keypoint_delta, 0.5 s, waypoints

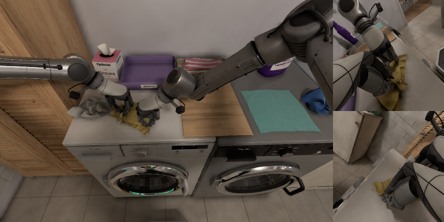R -74 532 391, -6 100 -1, -99 -6 -8, 0, tips 17 43 133, 18 58 134, 7 48 68, -11 46 60. L -178 495 428, 0 100 0, -100 0 -7, 0, tips 18 -47 132, 25 -60 136, 6 -59 135, -11 -55 132. Base. Head 0 49. Camera 547, 0 75 66, 100 0 0

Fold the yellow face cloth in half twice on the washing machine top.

R516472508503501501503501503t501512496i502488495m500499500r500500500 L500500500t501486494i498511496m500504498r500500500 B500500500
